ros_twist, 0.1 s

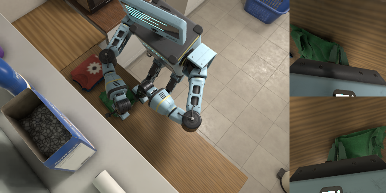R 539 66 930, 12 -24 -96, -8 -97 23, 7. L 386 78 930, 17 -24 -96, 8 97 -23, 8. Base. Camera 713 442 2134, -29 -26 -92, -69 72 2

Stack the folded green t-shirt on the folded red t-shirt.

right_twist: {linear: {x: -0.010, y: -0.040, z: 0.125}, angular: {x: 0.00, y: 0.00, z: 0.00}}
right_gripper: {position: 0.004}
left_twist: {linear: {x: 0.001, y: -0.055, z: 0.131}, angular: {x: 0.10, y: 0.05, z: 0.02}}
left_gripper: {position: 0.007}
cmd_vel: {linear: {x: 0.000, y: 0.000}, angular: {z: 0.00}}
